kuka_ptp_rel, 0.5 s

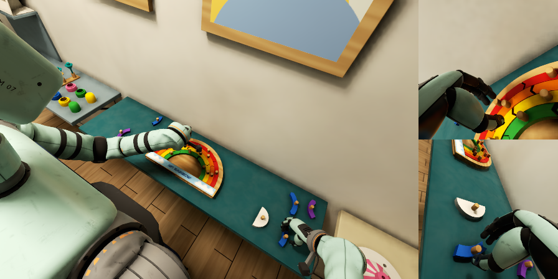R joints -7 70 5 96 117 -67 -35, 385 -465 44, 0 0 -100, 71 71 0, 27, tips 12 20 105, 20 59 106, 5 58 106. L joints 43 3 -42 96 33 -136 119, 495 20 68, 10 9 -99, -90 -41 -13, 26, tips 12 -20 105, 21 -59 106, 5 -58 105. Torso joints 236. Base. Camera 70 -300 707, 58 29 -76, 53 -85 8

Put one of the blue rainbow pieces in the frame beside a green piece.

R: PTP_REL {A1 -0.03, A2 -0.02, A3 0.05, A4 -0.07, A5 0.08, A6 -0.04, A7 -0.10}
L: PTP_REL {A1 -3.18, A2 10.08, A3 13.34, A4 2.75, A5 5.68, A6 0.26, A7 0.49}
L: GRIP(26.2)
